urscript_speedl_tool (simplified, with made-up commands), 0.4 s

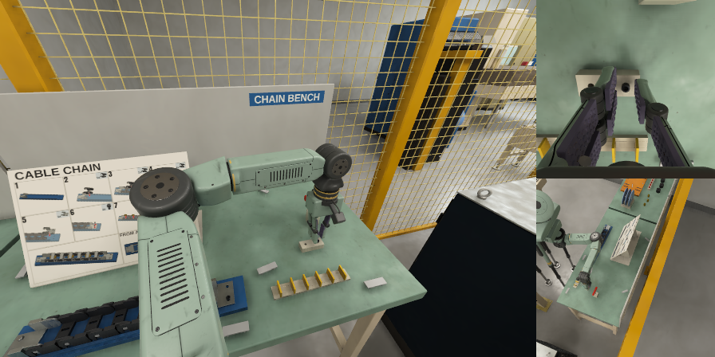R 152 454 423, 0 100 0, 97 0 25, 18. Base. Head -20 31. Camera 502, 0 52 85, 100 0 0

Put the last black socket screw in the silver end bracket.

speedl(in_tool([0.000, 0.000, 0.024, 0.00, 0.00, 0.00]), a=5)
rq_move(216)
set_base([0.000, 0.000, 0.000])
set_head([0.00, 0.00])
